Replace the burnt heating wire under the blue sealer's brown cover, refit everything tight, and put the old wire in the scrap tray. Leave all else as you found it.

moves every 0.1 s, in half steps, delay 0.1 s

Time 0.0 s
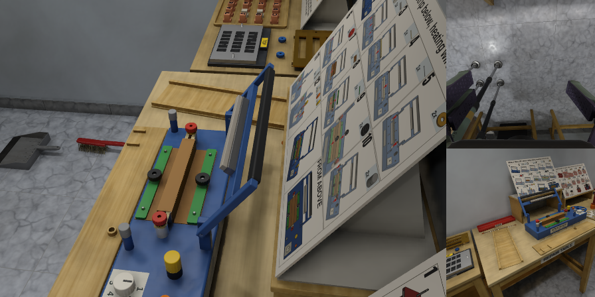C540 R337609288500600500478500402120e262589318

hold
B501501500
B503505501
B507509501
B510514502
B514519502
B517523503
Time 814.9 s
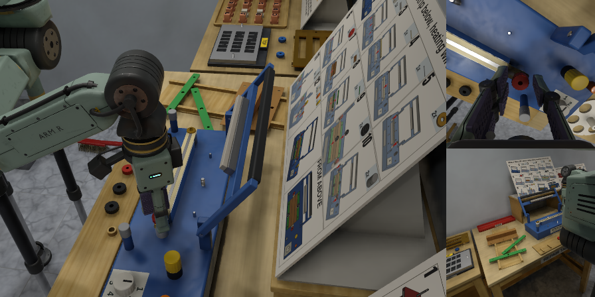C540 R468639372499600500535500406034e387615381

hold
hold
hold
hold
hold
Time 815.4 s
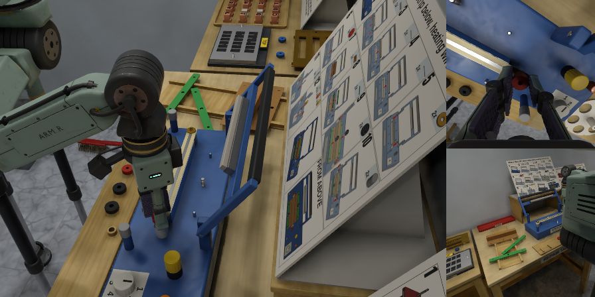C540 R468639372499600500535500406023e387615381

hold
hold
hold
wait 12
R500500500500506500500
R500500500500518500500
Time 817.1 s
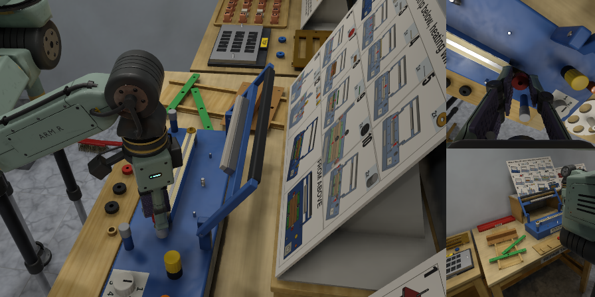C540 R468639372499600500535500406022e387615381

R500500500498528500500
R500500500498530500500
R500500500498532500500
R500500500498530500500
R500500500498530500500
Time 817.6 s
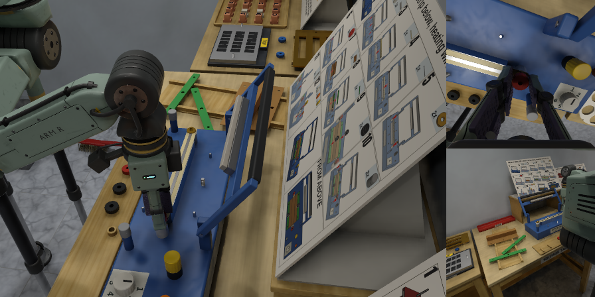C540 R468639372499600500512500401022e387616381

R500500500498530500500
R500500500498532500500
R500500500498530500500
R500500500498530500500
R500500500498530500500
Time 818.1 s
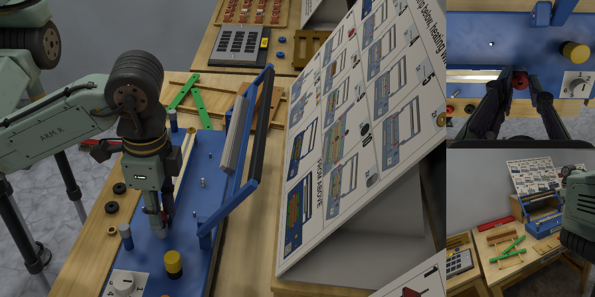C540 R468639372499600500483500401022e388617381

R500500500498530500500
R500500500498530500500
R500500500500530500500
R500500500500530500500
R500500500500532500500
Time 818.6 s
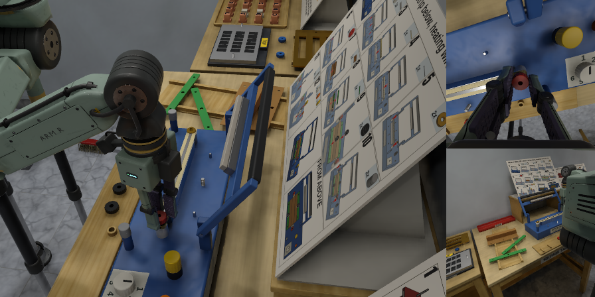C540 R468639372499600500456500410022e387617381

R500500500500530500500
R500500500498522500500
hold
R500500500500504500500
hold
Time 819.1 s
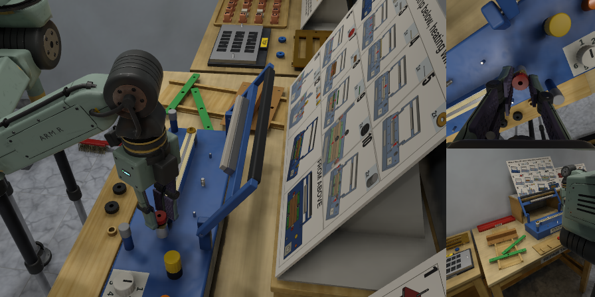C540 R468639372500600500437500422022e387617381

hold
R500500500500514500500
R500500500500542500500
R500500500500562500500
R500500500500566500500
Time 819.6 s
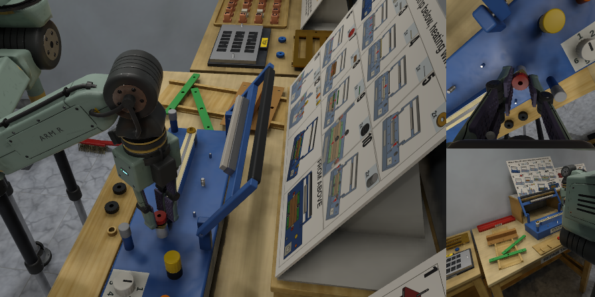C540 R468639372500600500426500433022e387617382

R500500500500568500500
R500500500500568500500
R500500500500566500500
R500500500500566500500
R500500500498568500500
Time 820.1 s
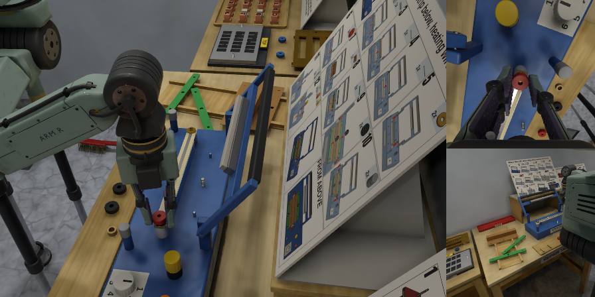C540 R468639372500600500400500490022e387617381

R500500500498566500500
R500500500500566500500
R500500500500568500500
R500500500500566500500
R500500500500568500500
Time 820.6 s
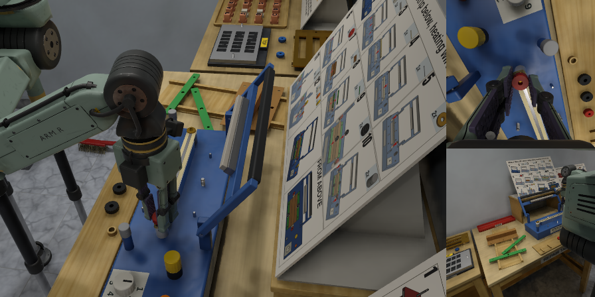C540 R468639372500600500414500551022e387617382

R500500500500568500500
R500500500500552500500
hold
R500500500500506500500
hold
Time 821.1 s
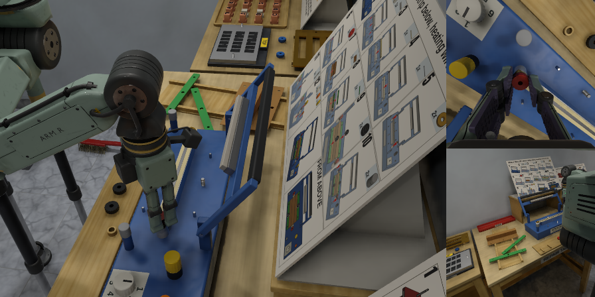C540 R468639372500600500448500586022e387617382

hold
R500500500500500500514
R500500500500500500513
hold
hold
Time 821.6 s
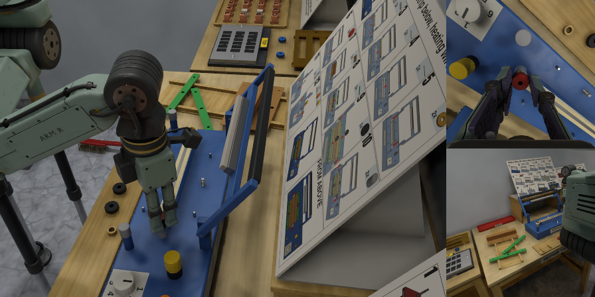C540 R468639372500600500449500586028e387617382

hold
hold
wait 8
R500500500500486500500
R500500500500460500500
R500500500500444500500
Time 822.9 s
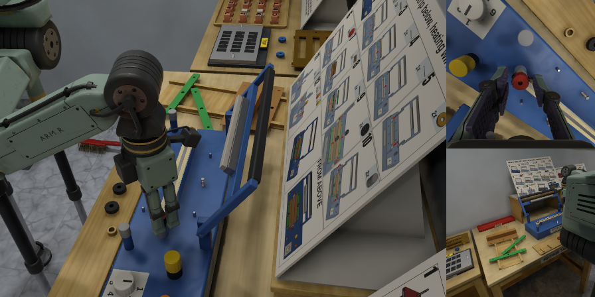C540 R468639372500600500442500582036e387617382

R500500500500440500500
R500500500500440500500
R500500500500438500500
R500500500500438500500
R500500500500440500500
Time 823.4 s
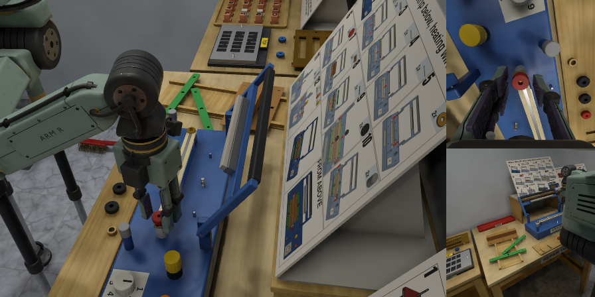C540 R468639372500600500407500537035e387617382

R500500498500438500500
R500500498500440502500
R500500500500440502500
R500500502502438500500
R500500500502438500500
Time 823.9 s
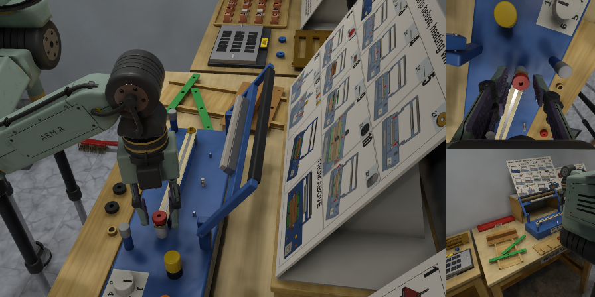C540 R468639372499600500402499480035e388616381

R500500500500440500500
R500500500500440500500
R500500500500440500500
R500500500500438500500
R500500500500438500500
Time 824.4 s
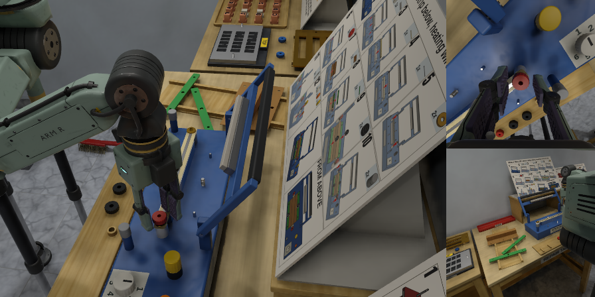C540 R468639372499600500429499429035e388616381

R500500500500440500500
R500500500500440500500
R500500500500438500500
R500500500500438500500
R500500500500440500500
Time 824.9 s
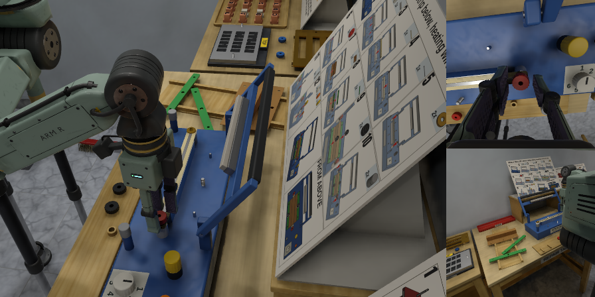C540 R468639372500600499480499402035e387617382

R500500500500440500500
R500500500500440500500
R500500500500440500500
R500500500500440502500
R500500500500452502500
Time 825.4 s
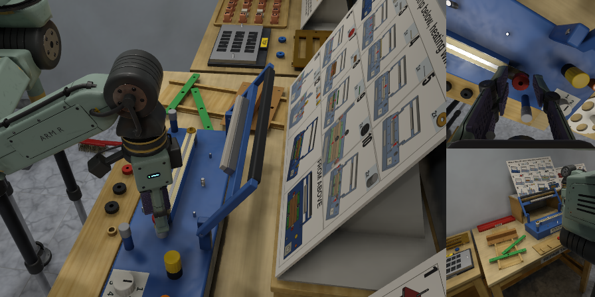C540 R468639372500600499537499407035e387617382

R500500500500478500500
hold
R500500498500500500500
hold
R500500500
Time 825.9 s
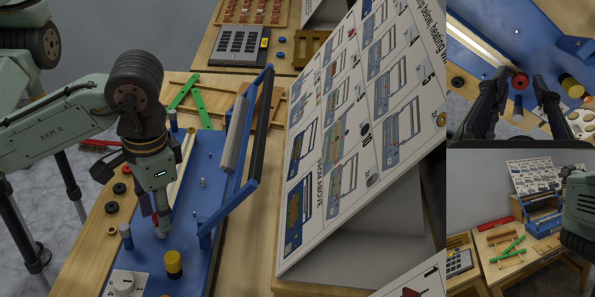C540 R468639372499600499551500414036e387617382

hold
hold
R500500500500500500464
hold
hold
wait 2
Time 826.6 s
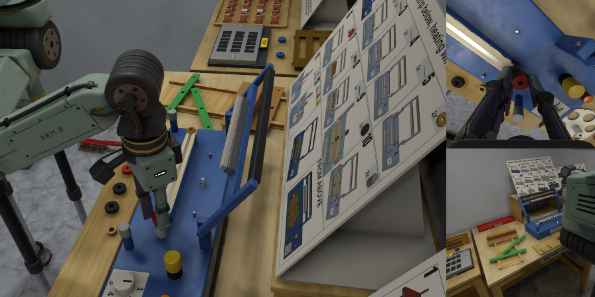C540 R468639372499600499551500414023e387617381

hold
hold
hold
hold
hold
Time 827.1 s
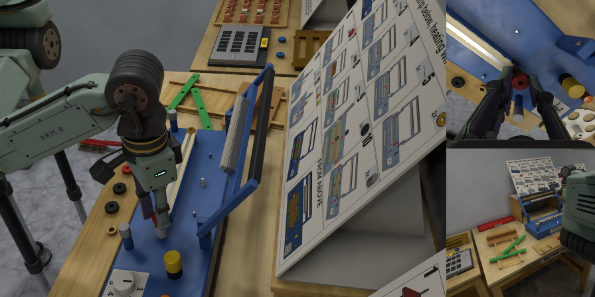C540 R468639372499600499551500414022e387617381

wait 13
R500500500500518500500
R500500500500550500500
R500500500500570500500
R500500500500578500500
R500500500500578500500
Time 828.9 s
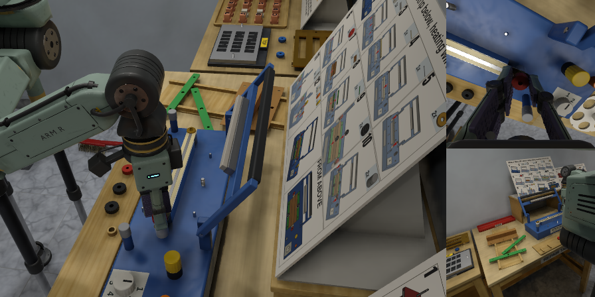C540 R468639372499600499521499402022e388616381

R500500500500580500500
R500500500498578500500
R500500500498578500500
R500500500498580500500
R500500500498580500500
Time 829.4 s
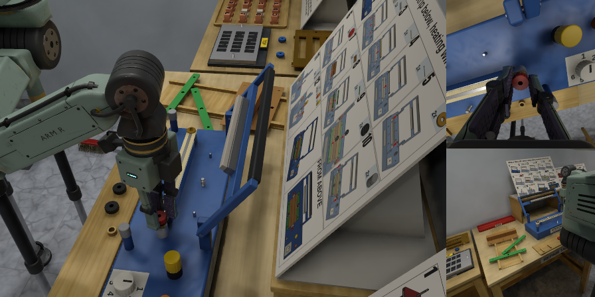C540 R468639372499600500449499414022e388616381

R500500500498578500500
R500500500498578500500
R500500500498578500500
R500500500500578500500
R500500500500578500500
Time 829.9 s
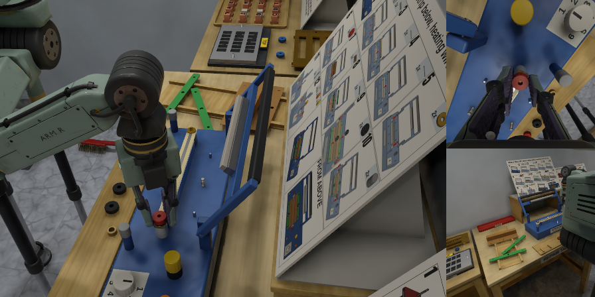C540 R468639372499600500404499472022e387617381

R500500500500578500500
R500500500500578500500
R500500500498578500500
R500500500498580500500
R500500500500580500500
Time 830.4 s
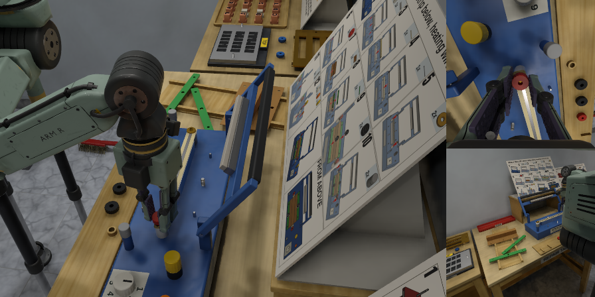C540 R468639372499600500410499544022e388617381

R500500500500578500500
R500500500498560500500
R500500500498528500500
hold
hold
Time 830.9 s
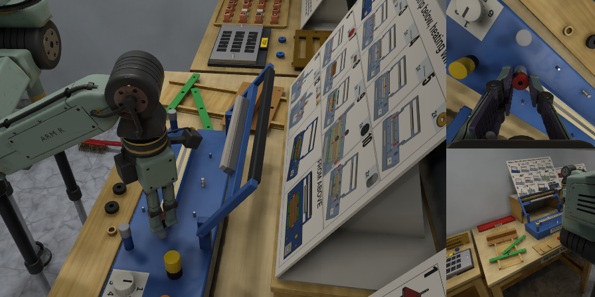C540 R468639372499600500449499586022e388617382

R500500500500500500514
R500500500500500500513
hold
hold
hold
